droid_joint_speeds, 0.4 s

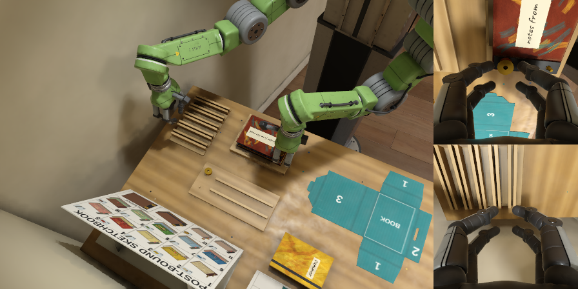R joints 14 -14 78 44 128 138 101, 499 -298 122, 0 0 -100, 98 21 0, 20, tips 19 -18 146, 18 18 147, -18 18 146, -18 -18 146. L joints -27 -18 35 102 105 165 147, 364 56 70, 0 0 -100, -96 -27 0, 34, tips 19 25 147, 18 -25 146, -18 -24 146, -18 25 146. Torso joints 760. Base. Camera 779 252 1014, -28 -36 -89, -66 75 -9

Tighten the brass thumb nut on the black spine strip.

[0.00, 0.00, 0.00, 0.00, 0.00, 0.00, 0.00, 0.85, 0.000, 0.000, 0.000, 0.000, 0.000, 0.000, 0.000, 0.000, 0.000, 0.000, 0.000, 0.000, 0.00, -0.01, 0.01, 0.00, 0.00, 0.00, 0.01, 0.81, 0.000, -0.014, 0.000, 0.000, 0.014, 0.001, 0.000, 0.010, 0.000, 0.000, -0.009, 0.000, 0.000, 0.000, 0.000, 0.000]
